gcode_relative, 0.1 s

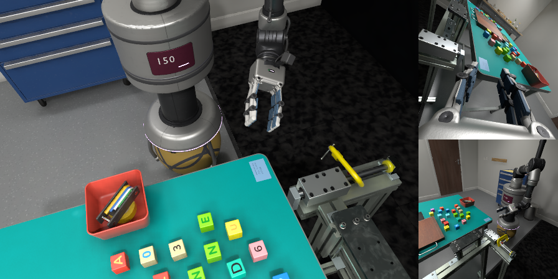R 496 169 803, 86 -43 -28, -31 -87 39, 50. Camera 976 -59 1405, -61 11 -79, 28 96 -8

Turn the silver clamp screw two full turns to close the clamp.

G91 G1 X-0.4 Y18.3 Z-12.1 A-1.8 B-2.4 C2.7 S49.6
